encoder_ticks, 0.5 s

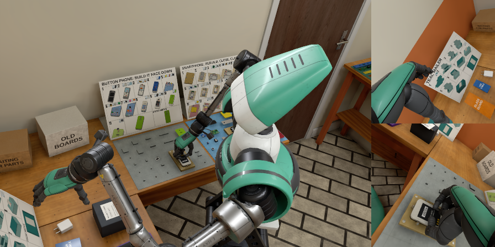R joints 45 96 -109 112 28 9 37, 222 -364 849, -5 12 -99, 86 51 2, 8, tips 17 31 107, 18 63 109, 7 43 74, -10 40 66, -22 39 60. L joints 63 42 -24 99 49 -105 25, 530 276 1293, 0 0 -100, -100 0 0, 96, tips 15 12 123, 21 -106 124, 4 -106 125, -13 -107 122, -28 -104 102. Torso joints 406. Base. Camera 237 854 2098, 0 -76 -64, -99 -8 11
2563,3143,813,3322,2370,2147,2465,8,17,31,107,18,63,109,7,43,74,-10,40,66,-22,39,60,2769,2523,1777,3179,2602,849,2331,96,15,12,123,21,-106,124,4,-106,125,-13,-107,122,-28,-104,102,406,0,0,2048

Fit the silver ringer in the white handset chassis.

2515,3167,873,3346,2305,2143,2535,5,17,33,106,18,62,108,6,44,74,-10,40,66,-21,39,59,2769,2523,1777,3179,2602,849,2331,96,15,12,123,21,-106,124,4,-106,125,-13,-107,122,-28,-104,102,406,0,0,2048
